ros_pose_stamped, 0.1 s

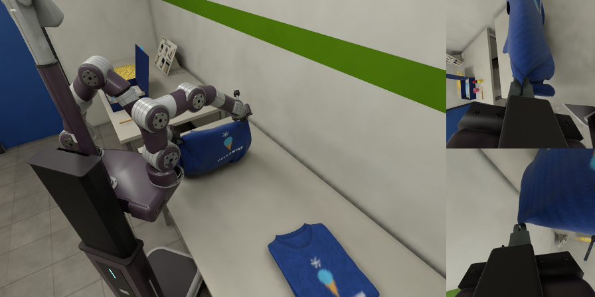R 591 -345 317, 77 1 -64, -33 86 -38, 2. L 301 -110 319, 71 1 -71, -66 -35 -66, 7. Base. Camera -524 -663 1034, 72 29 -63, 34 -94 -5
right_pose: {position: {x: 0.5906, y: -0.3451, z: 0.3174}, orientation: {x: -0.238, y: 0.874, z: -0.108, w: 0.409}}
right_gripper: {position: 0.0016}
left_pose: {position: {x: 0.3014, y: -0.1102, z: 0.3189}, orientation: {x: -0.760, y: 0.526, z: -0.312, w: 0.220}}
left_gripper: {position: 0.0067}
base: {forward: 0.0000, left: 0.0000, turn_left: 0.000}

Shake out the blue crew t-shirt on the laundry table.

right_pose: {position: {x: 0.5982, y: -0.3340, z: 0.3174}, orientation: {x: -0.242, y: 0.874, z: -0.106, w: 0.409}}
right_gripper: {position: 0.0013}
left_pose: {position: {x: 0.3063, y: -0.1010, z: 0.3190}, orientation: {x: -0.763, y: 0.523, z: -0.311, w: 0.221}}
left_gripper: {position: 0.0005}
base: {forward: -0.0031, left: -0.0046, turn_left: -0.006}
